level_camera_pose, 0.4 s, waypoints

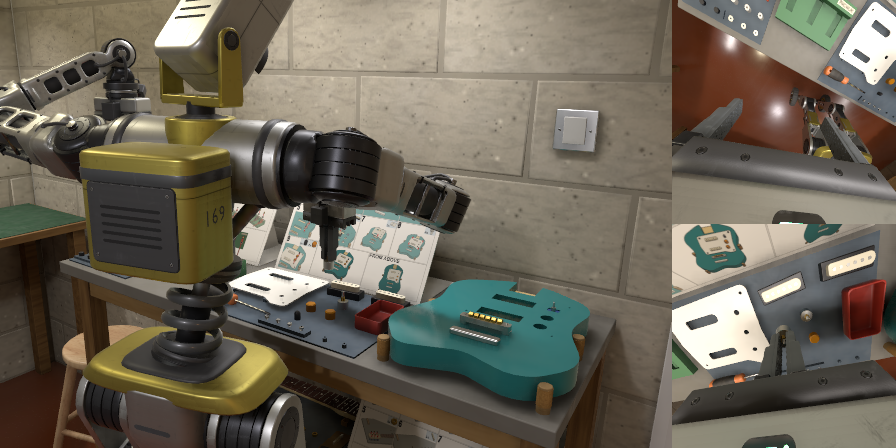R -10 389 1201, 0 100 0, 79 0 -62, 8. L -448 181 1233, 0 100 0, 93 0 -36, 110. Base. Camera 503, 0 26 97, 100 -1 0
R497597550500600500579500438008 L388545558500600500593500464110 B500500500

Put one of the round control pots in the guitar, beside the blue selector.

R535595533500600500579500438000
